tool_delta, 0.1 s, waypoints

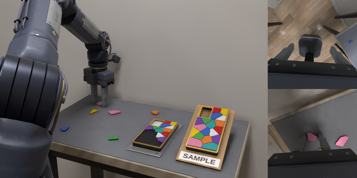R -126 422 1065, 0 100 0, 78 0 -62, 38. L -512 186 798, 0 100 0, 93 0 37, 110. Base. Camera 437, 0 33 94, 100 0 0

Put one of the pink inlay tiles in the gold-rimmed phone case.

R500501500500499500483 L500500500500500500500 B500500500
